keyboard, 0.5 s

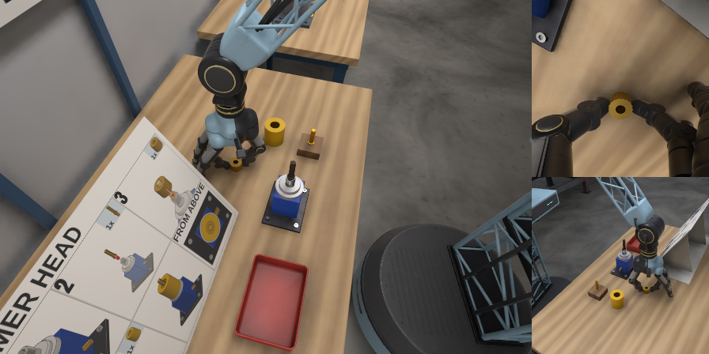R -64 594 461, 0 100 0, -98 0 -22, 26, tips 0 -26 175, 30 95 176, 0 24 177, -30 97 176. Camera 618, 2 82 57, 100 -2 0

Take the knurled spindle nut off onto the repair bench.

> r30 k1 e3 j1 z9 thumb 0 -5 0 middle 0 4 0
